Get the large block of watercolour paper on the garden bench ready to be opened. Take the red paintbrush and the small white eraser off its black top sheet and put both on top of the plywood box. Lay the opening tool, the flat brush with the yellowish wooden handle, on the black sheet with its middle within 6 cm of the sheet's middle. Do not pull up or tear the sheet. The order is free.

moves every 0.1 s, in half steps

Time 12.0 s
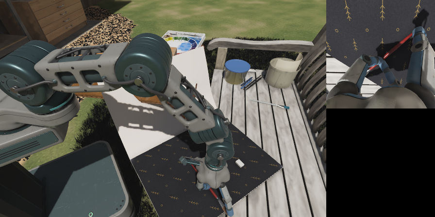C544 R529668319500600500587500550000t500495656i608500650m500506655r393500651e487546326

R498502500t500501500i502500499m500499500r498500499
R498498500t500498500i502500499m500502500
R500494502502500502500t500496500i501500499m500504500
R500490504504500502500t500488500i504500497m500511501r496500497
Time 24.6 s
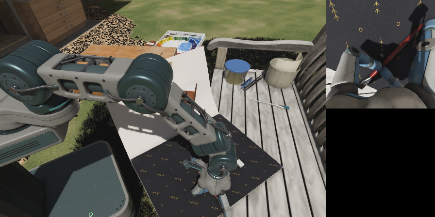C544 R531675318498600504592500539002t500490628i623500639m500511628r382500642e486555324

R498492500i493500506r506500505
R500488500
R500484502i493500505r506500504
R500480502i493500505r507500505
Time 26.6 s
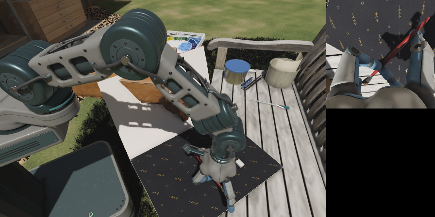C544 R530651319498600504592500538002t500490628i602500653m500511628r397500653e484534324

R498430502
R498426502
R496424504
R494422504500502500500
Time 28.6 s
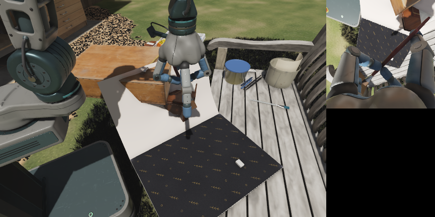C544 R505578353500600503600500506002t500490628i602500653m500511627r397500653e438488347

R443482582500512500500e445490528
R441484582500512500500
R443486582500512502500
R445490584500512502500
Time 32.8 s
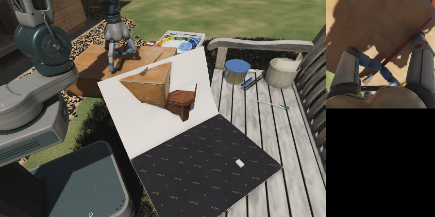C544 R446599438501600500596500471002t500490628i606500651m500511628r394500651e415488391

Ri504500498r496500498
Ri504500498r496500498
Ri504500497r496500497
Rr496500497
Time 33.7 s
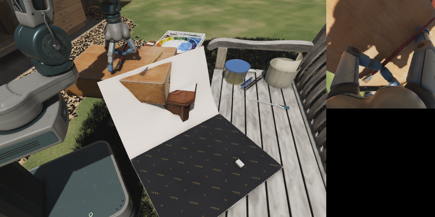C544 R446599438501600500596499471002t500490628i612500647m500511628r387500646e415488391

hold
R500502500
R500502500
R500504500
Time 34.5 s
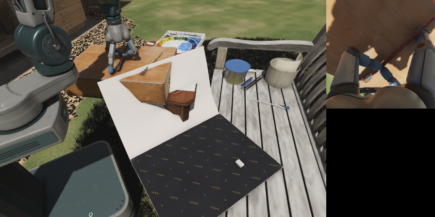C544 R446600438500600500596500471002t500490628i612500647m500511628r387500646e415489392

R500502500
R500502500
R500504498
R500504498
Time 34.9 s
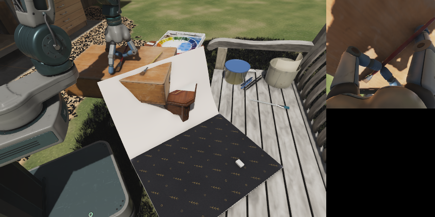C544 R446601438501600500596500471002t500490628i612500647m500511628r387500646e415489393

R500504500
hold
R500502500
R500504500
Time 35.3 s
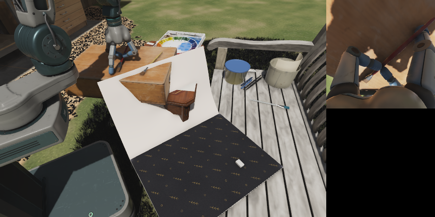C544 R446602438501600500596499471002t500490628i612500647m500511628r387500646e416489393

R500504498
R500504498
Ri504500497r496500497
R500500500
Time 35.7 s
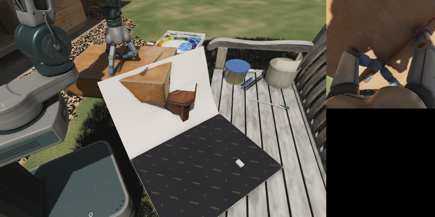C544 R446602438501600500596500471002t500490628i613500646m500511628r386500646e416489393

Ri504500497r496500497
Ri504500497r496500497
Rr496500497
Ri504500497r496500497
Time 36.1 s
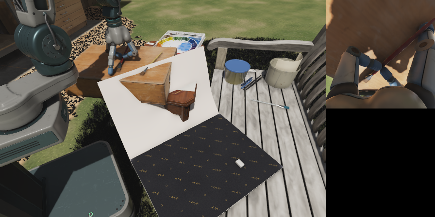C544 R446602438501600500596500471002t500490628i618500643m500511628r380500641e416489393

hold
hold
hold
hold
R502502500
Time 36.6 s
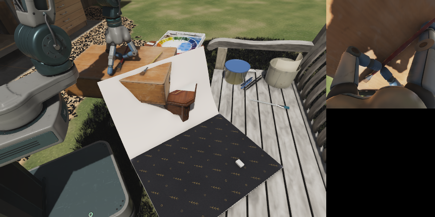C544 R446602438501600500596500471002t500490627i621500641m500511628r378500640e416489393

hold
hold
R500500500
hold
R500502500
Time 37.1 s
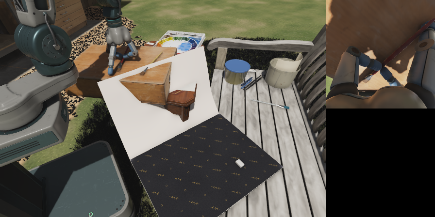C544 R446602438501600500596500471002t500490627i621500641m500511628r378500640e416489394

hold
hold
R500502500
hold
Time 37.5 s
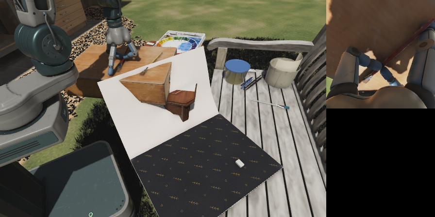C544 R446603438500600500596500471002t500490627i621500641m500511628r378500640e416489394

hold
hold
hold
R500502500
hold
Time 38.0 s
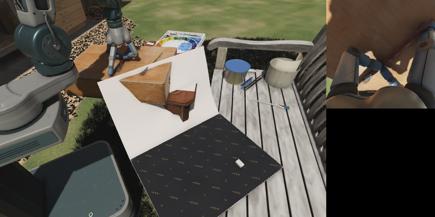C544 R446603438501600500596500471002t500490627i621500641m500511628r378500640e416489394

hold
hold
hold
R500502498
R500504498
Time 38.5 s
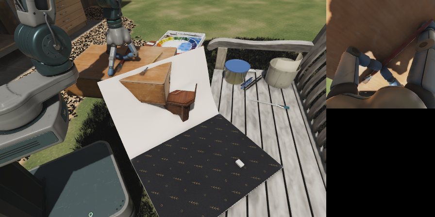C544 R446604438501600500596499471002t500490627i621500641m500511628r378500640e417489394

R500506500
R500506500
Ri501500499r499500499
Ri501500499r499500499
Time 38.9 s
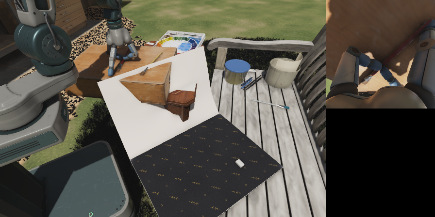C544 R446604438501600500596499471002t500491627i623500639m500511628r376500638e417489395

Ri501500499r499500499
R500504500i501500499r499500499
Ri501500499r499500499
Ri501500499r499500499
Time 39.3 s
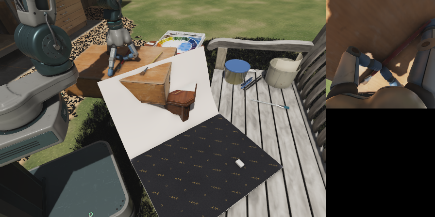C544 R446604438501600500596500471002t500491627i625500637m500511628r374500637e417489395

R500504500
Ri501500499r499500499
Rr499500499
Rr499500499
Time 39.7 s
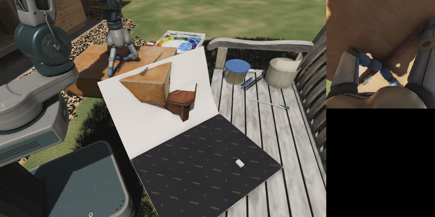C544 R446605438501600500596500471002t500491627i626500636m500511628r373500635e417489395

Rr499500499
Rr499500499
Rm500499499r499500499
Rt500501499
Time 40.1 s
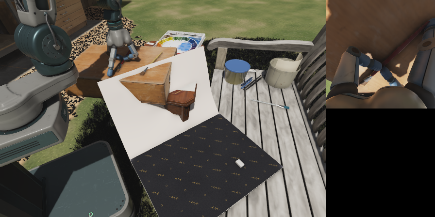C544 R446605438501600500596500471002t500491627i626500636m500511628r372500634e417489395

Rt500499500m500501500r501500501
Rt500497500m500503500r501500501
Rt500495500m500505500
Rt500490500i499500501m500508500r502500502
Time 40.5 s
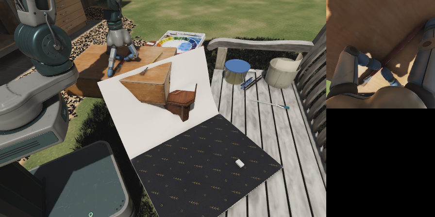C544 R446605438501600500596500471009t500487627i626500636m500515628r372500634e417489395

Ri498500502r503500503
Rr504500504
Ri498500502r505500505
Ri498500503
Rr505500505
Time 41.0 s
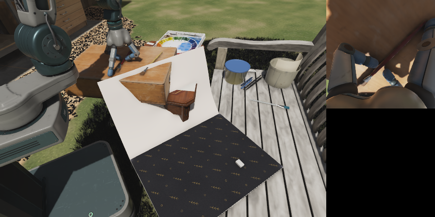C544 R446605438501600500596500471021t500480627i626500636m500520628r374500636e417489395

Ri496500504
R500502500i497500503
Ri496500503r504500504
R500502500i497500503
R500500500
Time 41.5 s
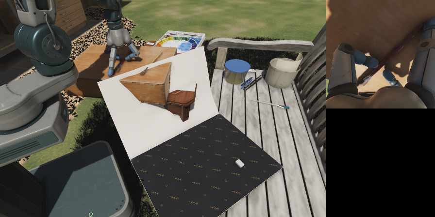C544 R446604438500600500596499471021t500480627i625500637m500520628r375500638e417489395

hold
R500498500
R500494500i497500503
R500490500r503500503
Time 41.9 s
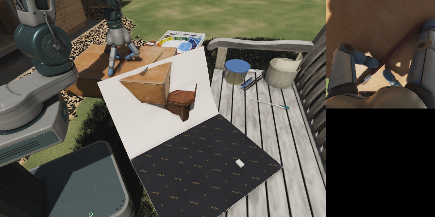C544 R446604438500600500596499471021t500480627i623500639m500520628r377500640e417489394

R500486500i499500500r503500502
R500478502i501500499r498500498
R500470502i502500498
R500476502
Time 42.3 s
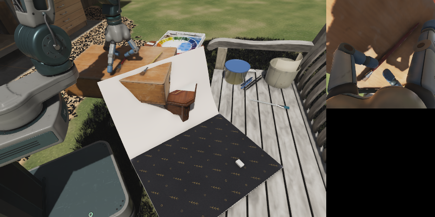C544 R446599439501600500596499471021t500480627i623500639m500520628r378500640e415488392

Rr498500498
hold
hold
R516488497
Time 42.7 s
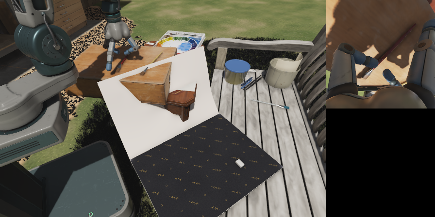C544 R446598439501600500596500471021t500480627i624500638m500520628r376500638e415488391

R534476495
R550474492500498500500
R558480492
R568486493500498500500
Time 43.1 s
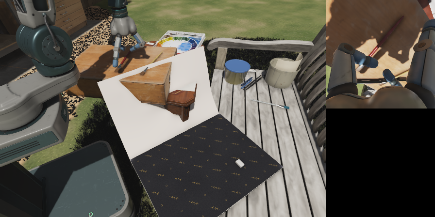C544 R455593437501600500596500472021t500480627i624500638m500520628r376500638e418488390

R576492491500498500500
R578498491500496500500
R576506491
R568514493500498500500
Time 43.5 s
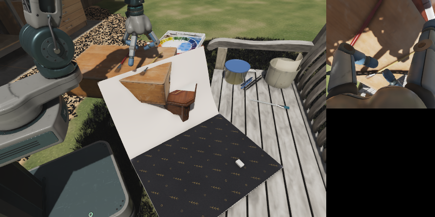C544 R471593436500600500597500474021t500480627i624500638m500520628r376500638e428491391

R560522492500498500500
R548530494
R534534495500498498500
R516524499
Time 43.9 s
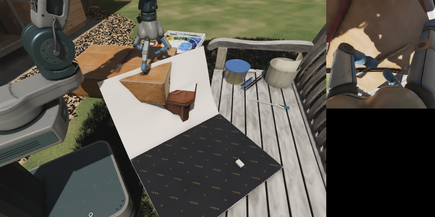C544 R481599434500600500597500476021t500480627i624500638m500520628r376500638e436495394

R506510500
R500500500
hold
hold
R500502500
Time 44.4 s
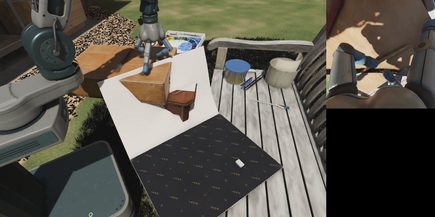C544 R482600434500600500597500476021t500480627i624500638m500520628r376500638e437495394

R500508502
R498512502
R496512502
R496510500
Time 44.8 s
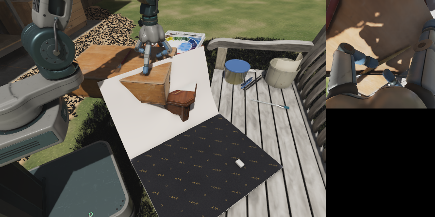C544 R482602435500600500597500476021t500480627i624500638m500520628r376500638e437496395

R500508498
R500506498
R500504500
R500504500
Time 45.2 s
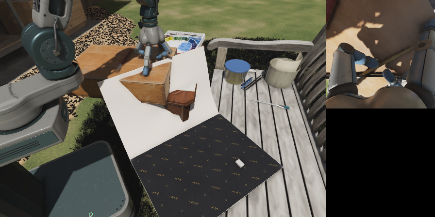C544 R482603435500600500597500476021t500480627i624500638m500520628r376500638e438496396

R500506500
R500506500
R500506500
R500506500r501500501
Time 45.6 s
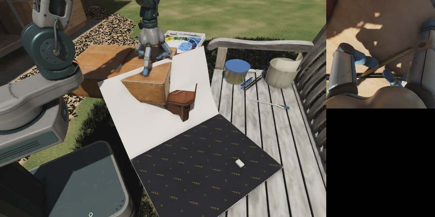C544 R482604435500600500597500476021t500480627i624500638m500520628r376500637e438496396

hold
R498508500r502500502
R500508500
R500510500i499500500r502500502
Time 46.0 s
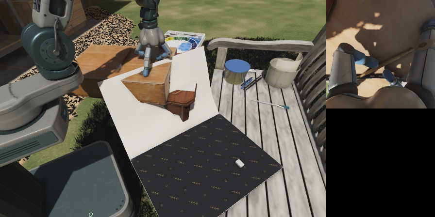C544 R482605435501600500597499476021t500480627i625500637m500520628r375500637e438496396

hold
R500500500r503500503
Ri498500502r504500504
Rr504500504
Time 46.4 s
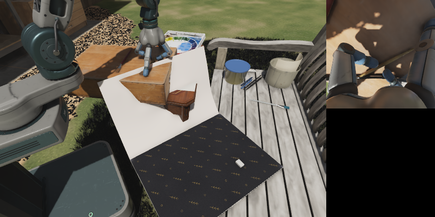C544 R482605435500600500597500476021t500480627i626500637m500520628r375500637e438496396

Ri498500502
Rr502500502
Ri497500502
hold
R498504500
R498508498i497500502
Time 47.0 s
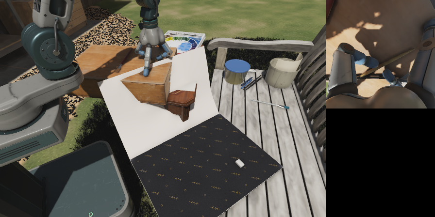C544 R482605435501600500597499476021t500480627i625500637m500520628r375500637e438496396

hold
R498508498i500500499
Ri501500500
R498510498
Ri499500501r503500503
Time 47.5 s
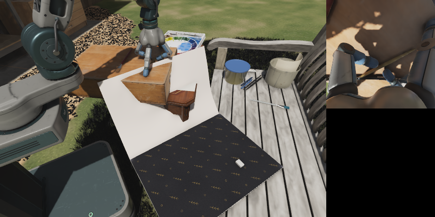C544 R482605435500600499597499476021t500480627i627500635m500520628r374500636e439497396

R498508500i494500505
R498508500i493500506
Ri495500505r504500503
R498510498i493500507
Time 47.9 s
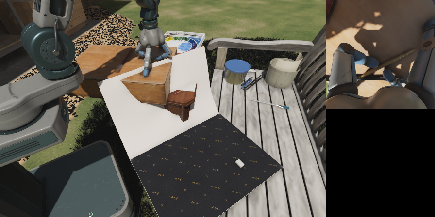C544 R482605435501600500597499476021t500480627i627500635m500520628r374500636e439497397

Ri491500508r506500505
Ri492500508
hold
Ri491500508
Rr507500506
Ri491500508
Rr508500507
Ri490500509r508500507
Rt500505500i494500505m500495499r505500505
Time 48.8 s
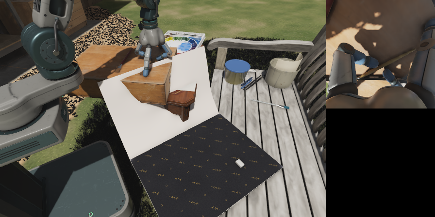C544 R482605435501600500597499476021t500480627i626500636m500520628r374500636e439497396

Ri497500503r503500503
Rt500505501i498500502m500495500r502500502
Rt500505500m500495500
Rt500505500m500495500
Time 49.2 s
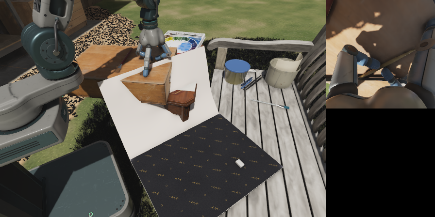C544 R482605435501600500597499476009t500486628i627500635m500514627r373500635e439497396

Rt500505500m500495500
Rt500505500m500495500
Rt500505500m500495500
R498510500t500501498i496500504m500498497r504500504
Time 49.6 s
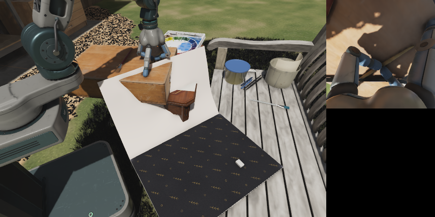C544 R482605435501600500597499476001t500490629i627500635m500511629r373500635e439497396

R498512500t500502496i493500507m500496495r506500506
Rr507500507
Rt500502498r506500506
Ri493500507
